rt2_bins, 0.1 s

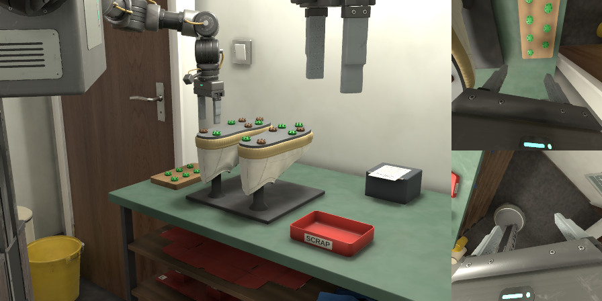R 436 -408 441, 0 0 -100, 0 -100 0, 110. L 397 601 190, 1 0 -100, -44 90 0, 76. Camera 245 -949 508, 12 96 -26, 99 -13 -2

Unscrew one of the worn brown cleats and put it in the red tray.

0 128 128 128 128 128 128 0 135 119 136 128 130 123 172
